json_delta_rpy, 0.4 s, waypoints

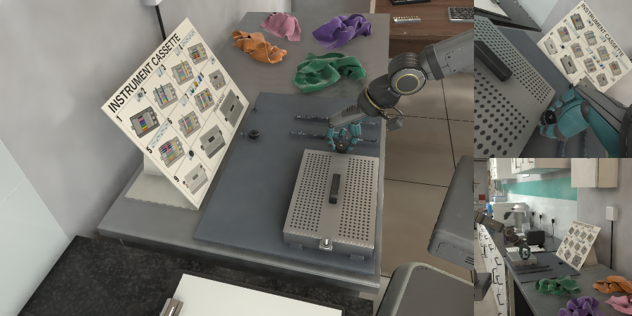R 411 135 60, 0 0 -100, 96 29 0, 13, tips 10 20 105, 14 55 105, 6 38 59. Base. Camera 189 779 642, 48 -57 -67, -82 -56 -11

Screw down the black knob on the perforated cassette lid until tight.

{"arm": {"position": {"x": 0.0, "y": 0.1, "z": 0.5}, "grip": 0.24, "thumb": {"thumb_x": -0.9, "thumb_y": -3.4, "thumb_z": 0.1}, "index": {"index_x": 1.7, "index_y": 4.8, "index_z": 0.1}, "middle": {"middle_x": 0.0, "middle_y": 0.0, "middle_z": 0.1}}, "base": {"forward": 0.1, "left": 0.0, "turn_left": 0.0}}
